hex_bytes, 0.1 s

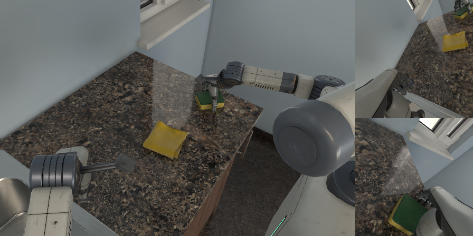R 176 710 812, 1 100 0, -24 0 97, 85, tips 15 -4 124, 21 97 125, 4 97 126, -12 97 122, -28 97 106. L -159 560 337, 0 100 0, 26 0 -96, 47, tips 15 -16 124, 21 -78 125, 4 -78 125, -13 -78 122, -28 -80 109. Camera 731, 6 71 70, 100 -8 0

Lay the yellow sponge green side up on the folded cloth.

8008008008008008002158008238028007D28008007DF8008007E280280B7AD813800800800800800800840800800800800800800800800800800800800800800800
